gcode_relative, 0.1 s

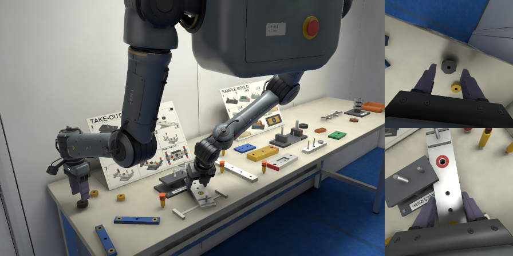R 333 14 29, 51 -5 -86, -14 -99 -3, 56. L 435 423 57, 0 0 -100, 93 37 0, 54. Base. Camera -585 478 618, 85 -42 -33, -45 -89 -3

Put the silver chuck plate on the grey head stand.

T1 G91 G1 X-1.6 Y-3.3 Z0.5 A0.0 B0.0 C0.0 S45.6
